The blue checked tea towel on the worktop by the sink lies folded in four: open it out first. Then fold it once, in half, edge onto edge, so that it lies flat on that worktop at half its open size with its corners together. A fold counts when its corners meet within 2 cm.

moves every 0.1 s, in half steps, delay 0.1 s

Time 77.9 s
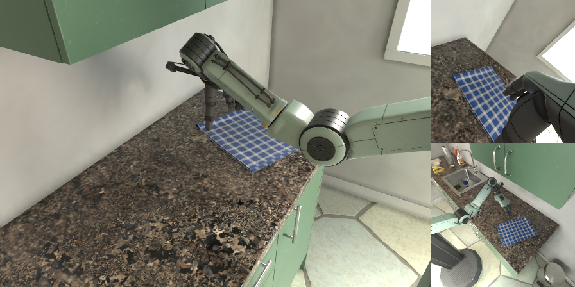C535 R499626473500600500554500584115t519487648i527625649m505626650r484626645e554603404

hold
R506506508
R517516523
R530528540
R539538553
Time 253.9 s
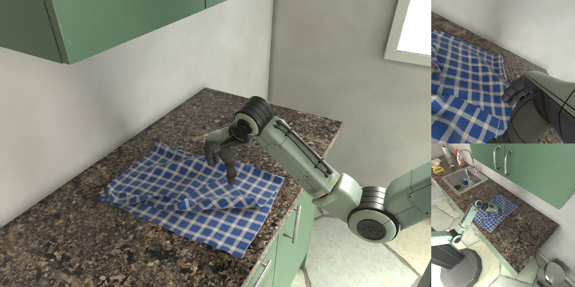C535 R497655444500600500451500587084t519505649i527608650m505608650r483609646e581642386

Re516470491
Re514470492
Re514470492
Re514470492
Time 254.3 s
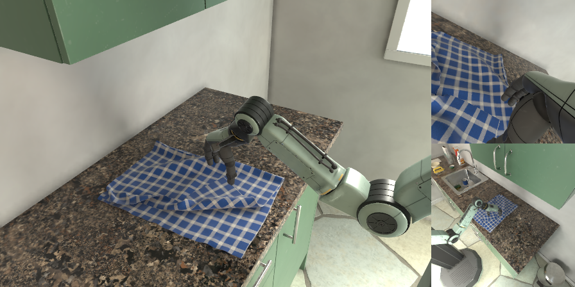C535 R497655444500600500451500587084t519505649i527608650m505608650r483609646e584636384

Re512468493
Re512468493
Re512468493
Re512468493
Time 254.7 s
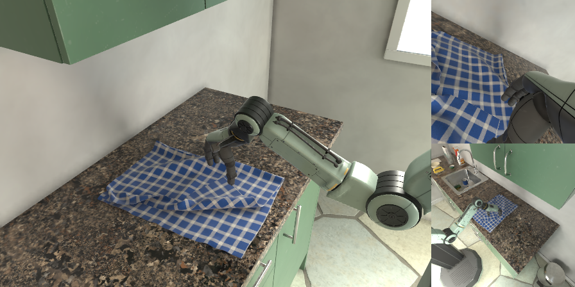C535 R497655444500600500451500587084t519505649i527608650m505608650r483609646e587629383

Re511466495
Re511466495
Re509468496
Re508474497
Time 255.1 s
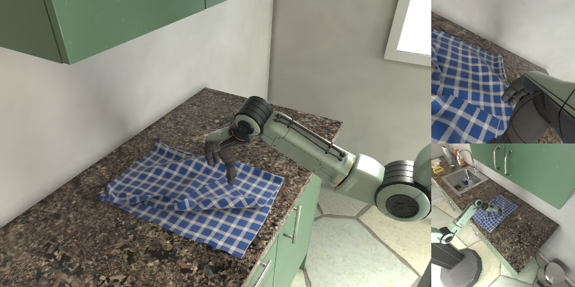C535 R497655444500600500451500587084t519505649i527608650m505608650r483609646e589621381

Re505480496
Re503482498
R500498500e503484498
Re503486498
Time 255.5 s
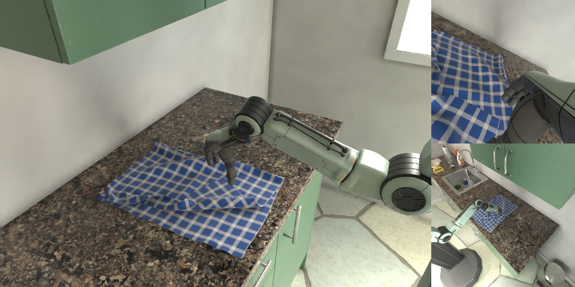C535 R497655444500600500451500587084t519505649i527608650m505608650r483609646e590616381

R502498499
Re502492499
hold
hold
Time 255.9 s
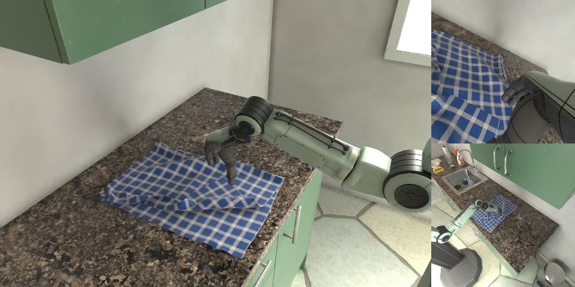C535 R498654444500600500451500587084t519505649i527608650m505608650r483609646e591614380

hold
R500498500
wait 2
R500500500500508500500t500503500i500497500m500497500r500497500
R499500498500516500500t500505500i500495500m500495500r500496500
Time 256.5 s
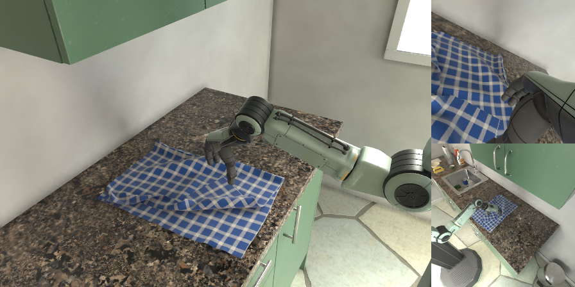C535 R498654444500600500452500588084t519505649i527608650m505608650r483609646e591613380

R500500497499524498500m500495500r500496500
R500500497499530498500i500499500m500499500r500496500
R499500498499534498500t500511500i500494500m500497500
R499500496499534498500t500501500i500498500m500499500
